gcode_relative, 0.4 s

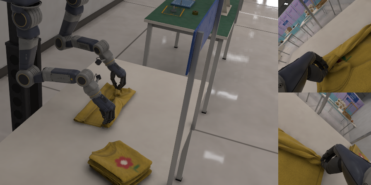R 479 -156 36, 0 0 -100, 99 10 0, 0, tips 16 45 122, 22 55 126, 4 53 124, -12 49 122, -28 51 109. L 391 135 48, 0 0 -100, -99 -11 0, 0, tips 16 -45 121, 22 -57 125, 4 -54 124, -12 -51 122, -28 -53 109. Base. Camera 1102 -1484 1051, -29 82 -50, 91 39 11

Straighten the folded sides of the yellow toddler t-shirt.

T1 G91 G1 X-6.1 Y-0.1 Z-3.9
T2 G91 G1 X-7.1 Y-0.8 Z-7.0 A0.0 B0.0 C0.0 S0.5
